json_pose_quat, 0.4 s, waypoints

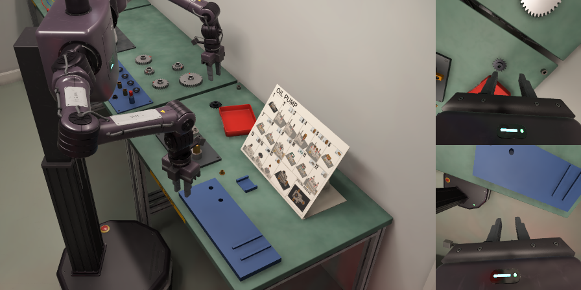R 373 -344 171, 0 0 -100, 82 -58 0, 29. L 465 431 110, 6 -5 -100, 57 82 -1, 46. Base. Camera 490 -1447 1256, 0 77 -63, 100 0 0
{"right": {"position": [0.373, -0.344, 0.171], "rotation": [0.001, -0.887, -0.461, -0.001], "gripper": 0.029}, "left": {"position": [0.465, 0.431, 0.110], "rotation": [0.037, 0.301, 0.953, -0.016], "gripper": 0.046}, "base": [0.000, 0.000, 0.000]}

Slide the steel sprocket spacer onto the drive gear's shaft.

{"left": {"position": [0.536, 0.490, 0.067], "rotation": [0.069, -0.052, 0.996, 0.002], "gripper": 0.037}}
